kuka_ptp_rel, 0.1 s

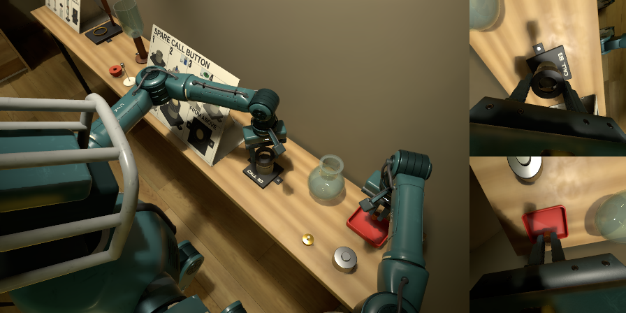R joints 90 35 -87 65 -91 92 -153, 584 -256 76, 0 0 -100, -6 100 0, 13. L joints 92 22 -90 85 91 -91 122, 498 68 80, 1 0 -100, -85 52 -1, 58. Torso joints 257. Base. Camera 130 -321 817, 33 49 -81, 76 -64 -8

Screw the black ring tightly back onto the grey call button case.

R: GRIP(7.5)
L: PTP_REL {A1 -0.44, A2 -0.08, A3 -0.50, A4 -0.07, A5 -0.35, A6 0.70, A7 0.01}
L: GRIP(47.8)
